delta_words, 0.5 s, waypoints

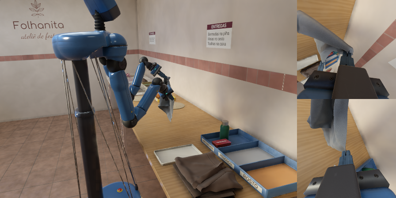R 161 438 1529, 50 65 57, 80 -60 -1, 2. L 128 316 1736, 78 61 -12, 62 -73 30, 2. Base. Camera 720, -1 28 96, 100 4 0

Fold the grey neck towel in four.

R right 6 up 15 near 9 tipnear 8 cw 1 tipright 3 close 2 L left 7 down 17 away 3 tipnear 9 ccw 15 tipleft 4 close 2 B500500500
